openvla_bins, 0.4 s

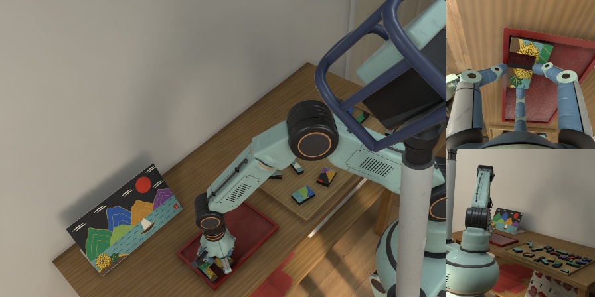R -4 330 1318, 13 68 72, -38 -64 67, 48, tips 0 -33 147, 27 15 146, -27 15 146. Base. Camera 1221, -13 -68 -73

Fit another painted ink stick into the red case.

129 128 127 128 128 128 59 128 128 128 128 128 128 128 128 128 128 128 128
